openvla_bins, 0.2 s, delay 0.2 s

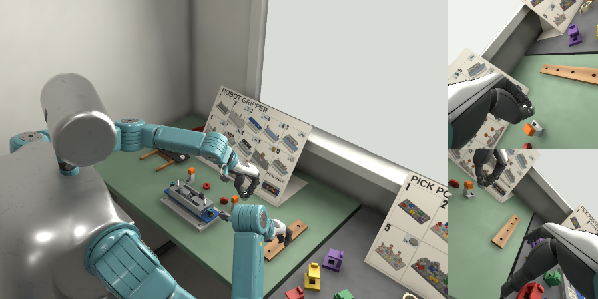R 121 275 1126, -3 82 57, 75 -36 56, 96, tips 15 -12 123, 21 106 124, 4 106 125. L 69 140 1325, -2 82 57, -92 21 -33, 2, tips 16 -36 124, 21 -51 125, 4 -54 126. Base. Camera 970, 3 -82 -57

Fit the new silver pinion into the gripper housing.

128 128 128 128 128 128 255 128 128 128 128 128 128 128 128 128 91 123 131 130 107 113 0 128 127 128 128 129 128 128 128 128 128 128 128
